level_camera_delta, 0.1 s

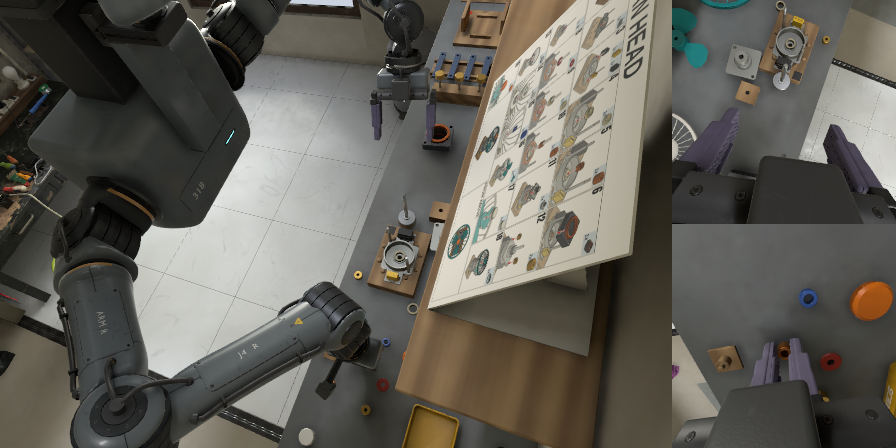R -129 886 194, 0 100 0, 93 0 -36, 15. L -3 689 595, -10 87 -49, -98 0 19, 94. Base. Camera 907, -18 85 49, 98 20 0

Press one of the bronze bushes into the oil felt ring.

R500500500500500500485 B500500500
